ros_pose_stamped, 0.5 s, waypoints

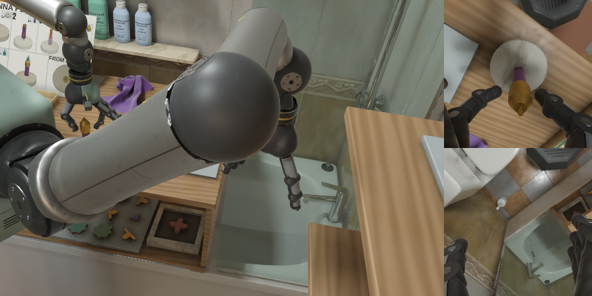R 407 -378 327, 0 0 -100, 0 100 0, 126, tips 0 -75 145, 23 74 147, 0 74 147, -23 74 147. L 409 237 125, -1 0 -100, -89 46 1, 41, tips 0 31 145, 23 -101 131, 0 -28 147, -23 -97 134. Base. Camera -133 -687 863, 63 49 -61, 67 -74 10
right_pose: {position: {x: 0.4069, y: -0.3778, z: 0.3268}, orientation: {x: 0.000, y: -1.000, z: -0.001, w: 0.001}}
right_gripper: {position: 0.1261}
right_thumb: {thumb_x: 0.0000, thumb_y: -0.0753, thumb_z: 0.1451}
right_index: {index_x: 0.0230, index_y: 0.0736, index_z: 0.1467}
right_middle: {middle_x: 0.0000, middle_y: 0.0736, middle_z: 0.1467}
right_ring: {ring_x: -0.0230, ring_y: 0.0736, ring_z: 0.1467}
left_pose: {position: {x: 0.4089, y: 0.2372, z: 0.1252}, orientation: {x: 0.517, y: -0.856, z: -0.003, w: 0.003}}
left_gripper: {position: 0.0411}
left_thumb: {thumb_x: 0.0000, thumb_y: 0.0305, thumb_z: 0.1447}
left_index: {index_x: 0.0230, index_y: -0.1009, index_z: 0.1308}
left_middle: {middle_x: 0.0000, middle_y: -0.0283, middle_z: 0.1465}
left_ring: {ring_x: -0.0230, ring_y: -0.0974, ring_z: 0.1337}
base: {forward: 0.0000, left: 0.0000, turn_left: 0.000}

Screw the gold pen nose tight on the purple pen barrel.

right_pose: {position: {x: 0.4069, y: -0.3778, z: 0.3267}, orientation: {x: 0.000, y: -1.000, z: 0.000, w: 0.001}}
left_pose: {position: {x: 0.4078, y: 0.2374, z: 0.1282}, orientation: {x: 0.515, y: -0.857, z: -0.003, w: 0.003}}
left_gripper: {position: 0.0322}
left_thumb: {thumb_x: 0.0000, thumb_y: 0.0265, thumb_z: 0.1447}
left_index: {index_x: 0.0230, index_y: -0.1027, index_z: 0.1290}
left_middle: {middle_x: 0.0000, middle_y: -0.0233, middle_z: 0.1465}
left_ring: {ring_x: -0.0230, ring_y: -0.1024, ring_z: 0.1287}
